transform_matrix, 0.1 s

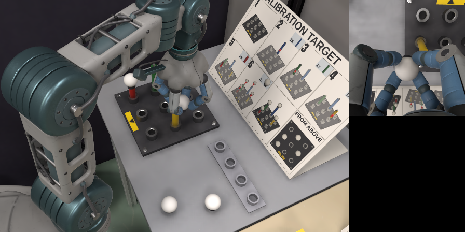R 337 -367 166, 0 0 -100, 95 -31 0, 30, tips 0 -24 156, 25 0 156, 0 25 157, -24 0 157. Base. Camera -207 -368 823, 60 2 -80, 3 -100 -1
matrix: 0.307 0.952 -0.001 0.337 0.952 -0.307 -0.001 -0.367 -0.001 -0.001 -1.000 0.166; gripper: 0.030; thumb: 0.000 -0.024 0.156; index: 0.025 0.000 0.156; middle: 0.000 0.025 0.157; ring: -0.024 0.000 0.157
base: 0.000 0.000 0.000

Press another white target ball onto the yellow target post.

matrix: 0.307 0.952 0.001 0.362 0.952 -0.307 0.002 -0.354 0.002 0.000 -1.000 0.163; gripper: 0.015; thumb: 0.000 0.002 0.140; index: -0.017 0.000 0.127; middle: 0.000 -0.018 0.126; ring: 0.018 0.000 0.126
